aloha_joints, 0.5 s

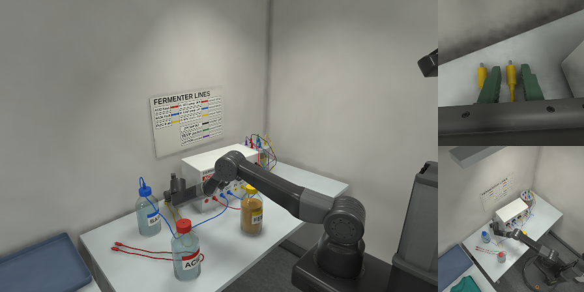R joints -17 82 39 -54 31 77, 919 128 776, 67 -23 -70, -32 -95 0, 27. Torso joints 430. Base. Camera -205 795 1537, 70 -64 -33, -68 -73 -3
[-0.299, 1.432, 0.685, -0.947, 0.540, 1.344, 0.25, 0.430, 0.000, 0.000, 0.000]

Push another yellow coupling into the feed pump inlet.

[-0.299, 1.434, 0.682, -0.944, 0.543, 1.340, 0.00, 0.430, 0.000, 0.000, 0.000]
